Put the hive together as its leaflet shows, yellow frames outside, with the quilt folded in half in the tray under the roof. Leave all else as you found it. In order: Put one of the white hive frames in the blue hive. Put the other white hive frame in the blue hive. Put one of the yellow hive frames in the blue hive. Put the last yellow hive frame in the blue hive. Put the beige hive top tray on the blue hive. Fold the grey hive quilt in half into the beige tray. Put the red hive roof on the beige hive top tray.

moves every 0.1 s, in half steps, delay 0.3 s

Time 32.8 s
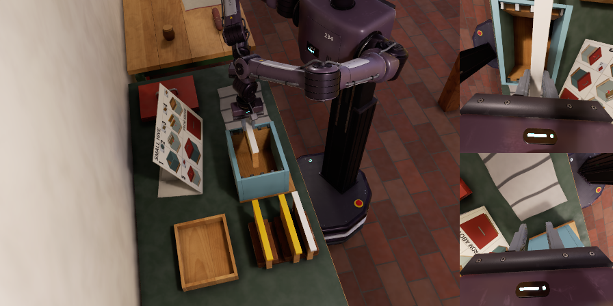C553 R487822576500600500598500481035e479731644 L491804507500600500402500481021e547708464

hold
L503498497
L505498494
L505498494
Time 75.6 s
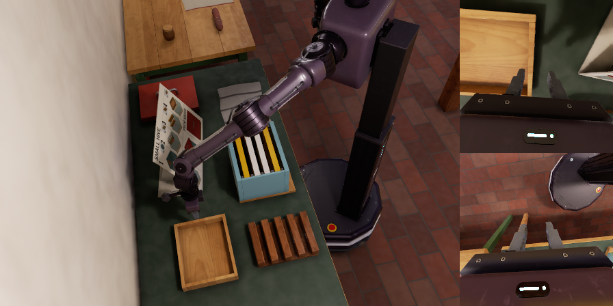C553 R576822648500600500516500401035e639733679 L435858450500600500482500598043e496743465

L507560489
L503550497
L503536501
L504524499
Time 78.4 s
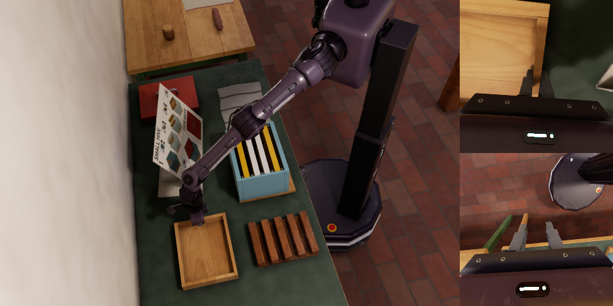C553 R576822648500600500516500401035e639733679 L437875447500600501480499598012e493757473

L508390504
L507392510
L508396520
L512404540
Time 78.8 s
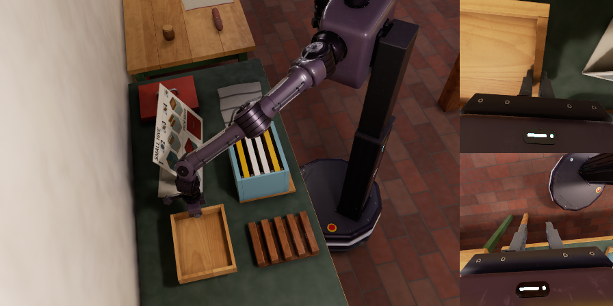C553 R576822648500600500516500401035e639733679 L437855447499600500480500598012e497742463

L517416560
L521438579
L525462595
L532482601
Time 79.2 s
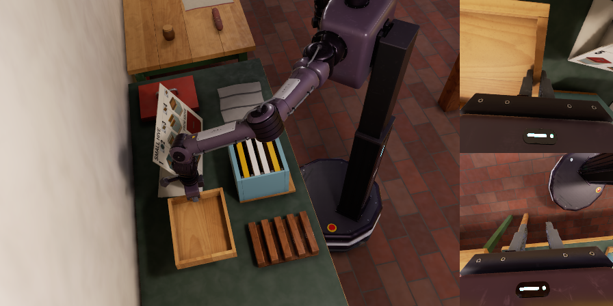C553 R576822648500600500516500401035e639733679 L439833454500600500480499598012e507736454

L538492601
L545496597
L552498593
L558496591
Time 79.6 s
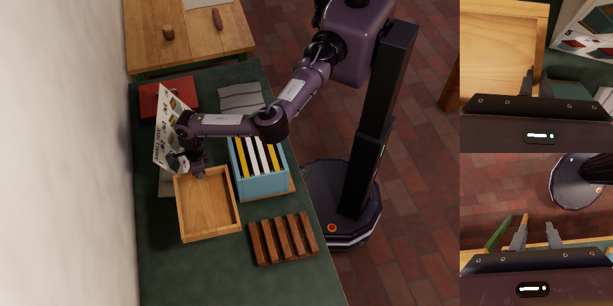C553 R576822648500600500516500401035e639733679 L444827474500600500480500598012e511735451

L561496590
L565498587
L569498585
L570496583
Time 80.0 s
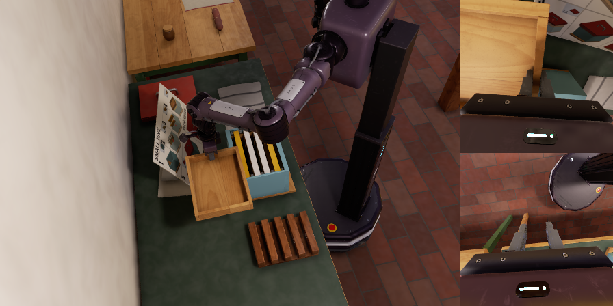C553 R576822648500600500516500401035e639733679 L455827495500600501480499598012e511735451

L571496580
L572496578498504501500e461496531
L574498577
L572498576
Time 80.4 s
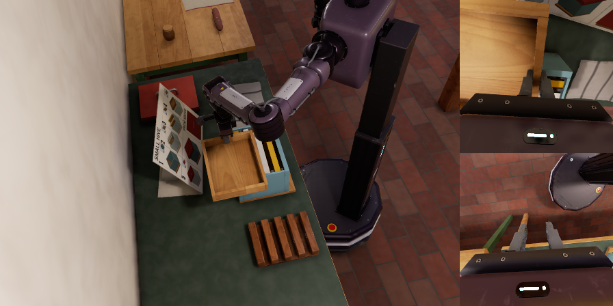C553 R576822648500600500516500401035e639733679 L469827513500600501480499598012e507735453

L566498570
L550498553
L533498532
L517496514
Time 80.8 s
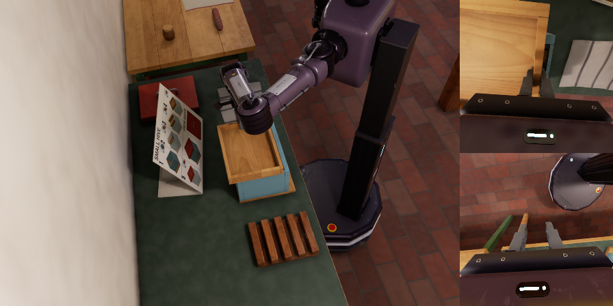C553 R576822648500600500516500401035e639732679 L485827531499600501481499598012e499735460

hold
L503498497497500499500
hold
L501500497
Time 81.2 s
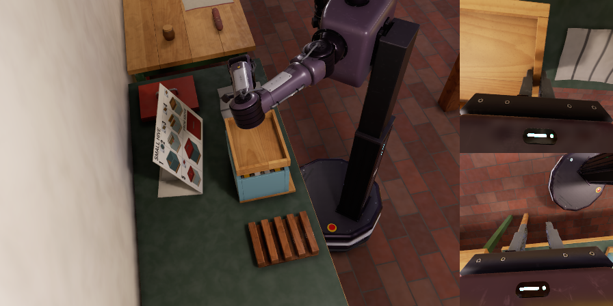C553 R576822648500600500516500401035e639732679 L490827537499600501481499598012e493736467

L499508498
L499518496496500499500
L501524496
L501524496
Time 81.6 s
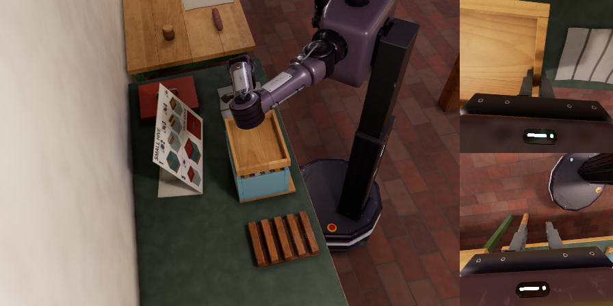C553 R576822648500600500516500401035e639732679 L490827537500600501481499598012e493736467

L501520496497500499500
L501514497
L502506499
hold
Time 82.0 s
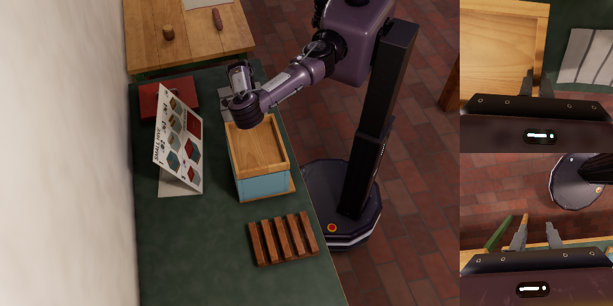C553 R576822648500600500516500401035e639732679 L490833537500600500481500598012e493738468

hold
L502498499
hold
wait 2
L501500497500500500523
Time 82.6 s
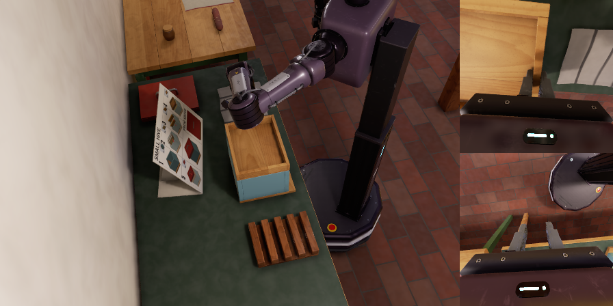C553 R576822648500600500516500401035e639732679 L490834537500600500481500598012e492739469

hold
hold
hold
hold
L502498499
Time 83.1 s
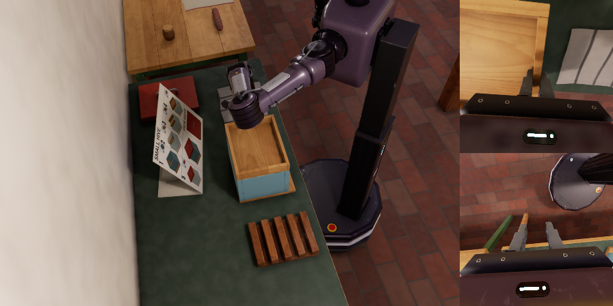C553 R576822648500600500516500401035e639732679 L490834537500600500481500598013e492739468

hold
R491504492 L502486499
R476514484 L502468499
R454526474 L498442507
R432536463 L492418521
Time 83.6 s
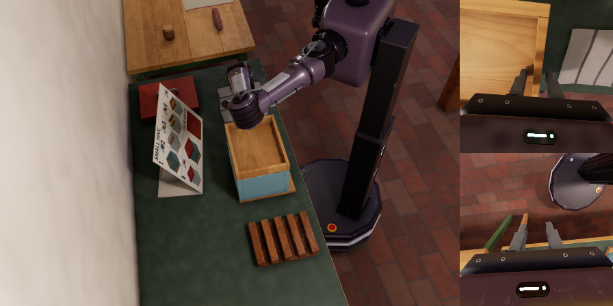C553 R576822648500600500516500401035e639732679 L490834537500600499481501598035e492739469

R419544454 L482416543
R416546451 L473428563
R417546450501498502500e370518486 L467448582e453426584
R417546450 L462466594e456416600
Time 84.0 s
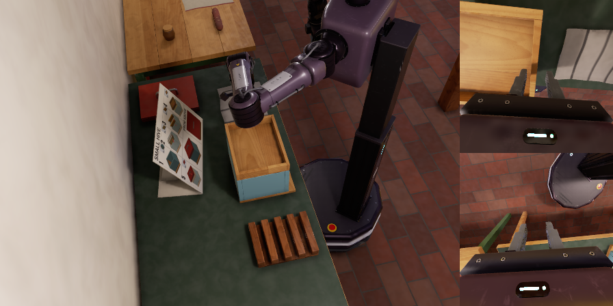C553 R566828643501600500516500401035e621732683 L489822539500600500481500598035e492736469

R420546452 L457478597e466426607
R419546450 L459492599500502500500e476446610
R418544452 L459498597e483470608
R416544451 L459502597e488492604
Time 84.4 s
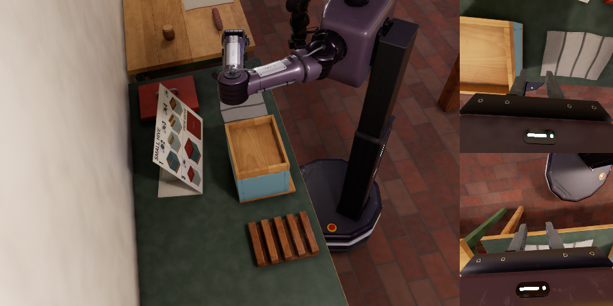C553 R547838632500600500517500401035e592736680 L481811556500600500481500598035e483724485

R416546451 L461514596e493510605
R418546452501498502500 L462528592e499518603
R419544454 L467550582
R423542455 L475570567
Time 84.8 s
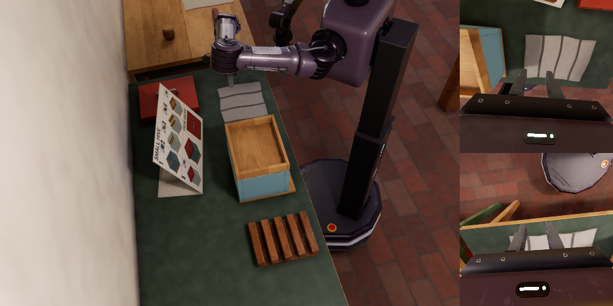C553 R528849621500600500517500401035e571744670 L472810578501600499482501598035e479716509

R440532462 L483588545
R461520475 L489600526
R481510487 L497606511
L503608501
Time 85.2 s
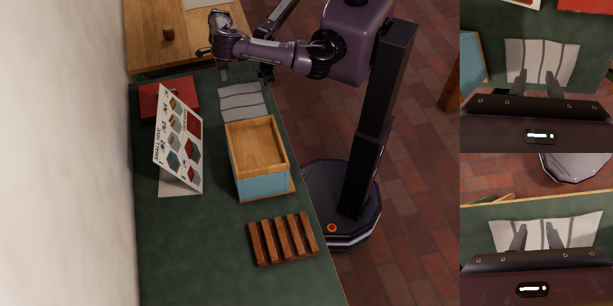C553 R510859611500600500517500402035e556752654 L464821596501600499482501598035e479722529

L503606497
L503602495501500502500
L503580497
L503552497
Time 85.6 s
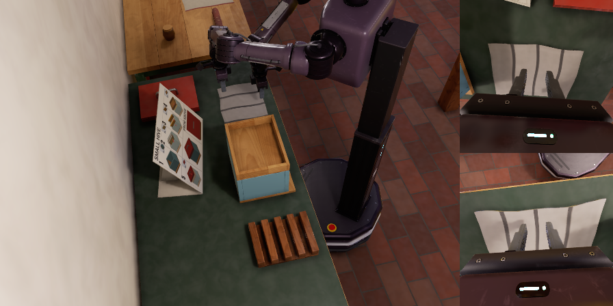C553 R504862607500600500518500402035e553754648 L462844600501600499482501598035e481736539

R502498499 L501524497
R502498499 L501506497
hold
hold
